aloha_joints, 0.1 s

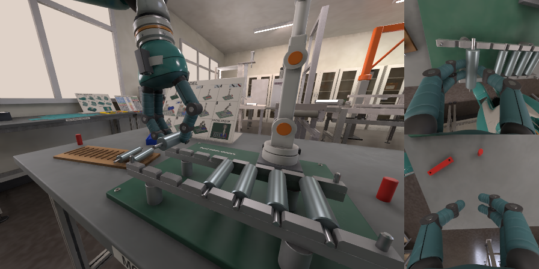R joints 94 130 -56 132 120 -89 60, 301 -402 193, 0 0 -100, 86 -51 0, 24, tips 0 -21 145, 12 20 146, -12 19 146. L joints 118 56 -81 111 -73 75 -39, 425 36 98, -10 -17 -98, -47 -86 20, 16, tips 0 17 144, 12 -16 146, -12 -16 145. Torso joints 399. Base. Head -2 15. Camera 191 -3 163, 97 -3 -26, -3 -100 0
[2.054, 0.969, -1.418, 1.940, -1.272, 1.308, -0.681, 0.12, 0.000, 0.017, 0.144, 0.012, -0.016, 0.146, -0.012, -0.016, 0.145, 1.643, 2.267, -0.980, 2.297, 2.088, -1.550, 1.053, 0.19, 0.000, -0.021, 0.145, 0.012, 0.020, 0.146, -0.012, 0.019, 0.146, 0.399, 0.000, 0.000, 0.000, -0.032, 0.260]

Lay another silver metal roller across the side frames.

[2.037, 0.903, -1.426, 1.982, -1.311, 1.241, -0.611, 0.01, 0.000, -0.004, 0.134, 0.012, 0.001, 0.139, -0.012, 0.001, 0.139, 1.644, 2.267, -0.979, 2.297, 2.089, -1.551, 1.054, 0.19, 0.000, -0.021, 0.145, 0.012, 0.020, 0.146, -0.012, 0.020, 0.146, 0.399, 0.000, 0.000, 0.000, -0.032, 0.260]
